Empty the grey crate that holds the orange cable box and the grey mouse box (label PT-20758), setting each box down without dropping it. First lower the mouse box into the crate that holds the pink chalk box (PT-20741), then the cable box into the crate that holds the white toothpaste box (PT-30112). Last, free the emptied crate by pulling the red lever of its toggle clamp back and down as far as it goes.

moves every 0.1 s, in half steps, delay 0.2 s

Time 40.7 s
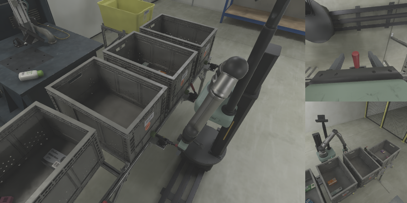C546 R550749394489599507447500415100e593609415

R501412502
R498420501
R498434501
R497452502e506476531
R497472502
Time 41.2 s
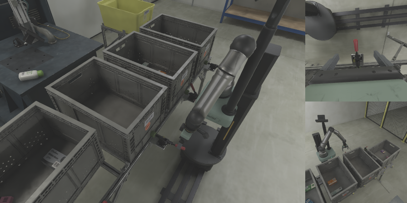C546 R550724394488599507447500415110e599594429

hold
hold
hold
hold
hold
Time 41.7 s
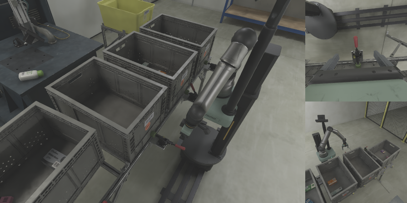C546 R550719395488599507447500415110e599592432

hold
hold
hold
hold
hold
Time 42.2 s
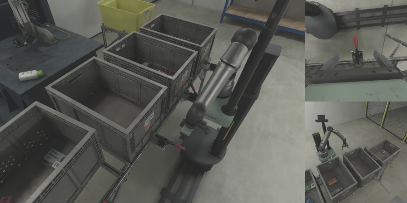C546 R550719395488599507447500415110e599592432

hold
hold
hold
hold
hold
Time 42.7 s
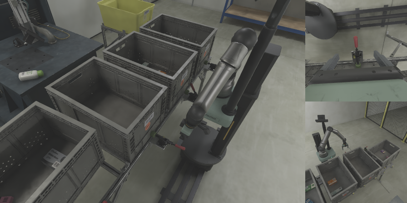C546 R550719395488599507447500415110e599592432

done
